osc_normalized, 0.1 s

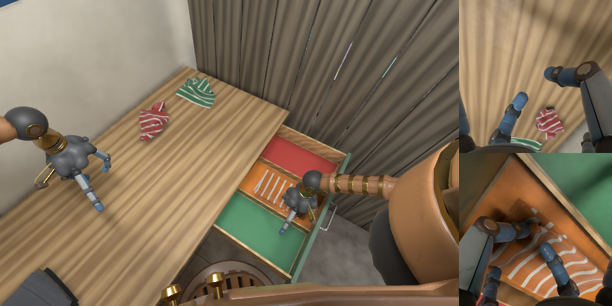R 371 -408 711, 0 0 -100, 76 65 0, 29, tips 0 -25 177, 141 0 160, 0 24 178, -110 0 179. L 581 341 1040, 4 -8 -100, -21 98 -8, 44, tips 0 32 179, 146 0 157, 0 -31 179, -146 0 157. Base. Head -15 57. Camera 103 -18 1739, 52 -14 -84, -26 -97 0

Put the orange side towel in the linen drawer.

[0.000, 0.000, 0.000, 0.000, 0.000, 0.000, 0.66, 0.000, -0.006, -0.001, 0.000, 0.000, 0.000, 0.000, 0.000, 0.000, 0.000, 0.000, 0.000, 0.000, 0.000, 0.000, 0.000, 0.000, 0.000, 0.55, 0.000, 0.000, 0.000, 0.000, 0.000, 0.000, 0.000, 0.000, 0.000, 0.000, 0.000, 0.000, 0.000, 0.000, 0.000, 0.000, 0.000]
